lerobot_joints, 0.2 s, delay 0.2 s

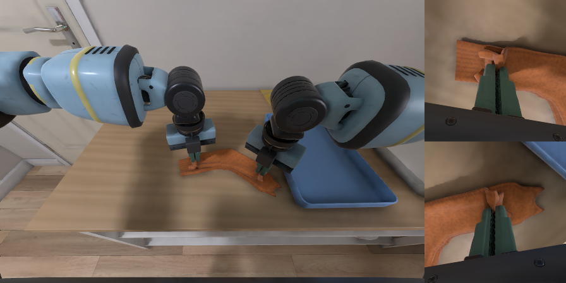R joints 135 39 -94 121 96 -88 123, 439 -136 800, 0 0 -100, -65 -76 0, 3. L joints 140 21 -101 104 101 -81 93, 483 51 799, 0 0 -100, 22 -98 0, 3. Torso joints 246. Base. Head 0 49. Camera 240 0 1143, 66 0 -75, 0 -100 0
{"right_j1.pos": 134.7, "right_j2.pos": 38.5, "right_j3.pos": -94.2, "right_j4.pos": 121.1, "right_j5.pos": 95.6, "right_j6.pos": -87.6, "right_j7.pos": 123.1, "right_grip.pos": 3, "left_j1.pos": 140.0, "left_j2.pos": 21.4, "left_j3.pos": -101.5, "left_j4.pos": 104.3, "left_j5.pos": 100.6, "left_j6.pos": -80.8, "left_j7.pos": 93.3, "left_grip.pos": 3, "t1.pos": 246.1, "forward.pos": 0.0, "left.pos": 0.0, "turn_left.pos": 0.0, "pan.pos": 0.0, "tilt.pos": 48.6}

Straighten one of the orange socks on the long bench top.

{"right_j1.pos": 132.5, "right_j2.pos": 38.8, "right_j3.pos": -95.5, "right_j4.pos": 122.7, "right_j5.pos": 92.8, "right_j6.pos": -86.1, "right_j7.pos": 124.3, "right_grip.pos": 1, "left_j1.pos": 138.4, "left_j2.pos": 21.5, "left_j3.pos": -102.5, "left_j4.pos": 105.9, "left_j5.pos": 98.5, "left_j6.pos": -79.3, "left_j7.pos": 95.0, "left_grip.pos": 0, "t1.pos": 246.1, "forward.pos": 0.1, "left.pos": 0.1, "turn_left.pos": 0.0, "pan.pos": -0.1, "tilt.pos": 48.6}
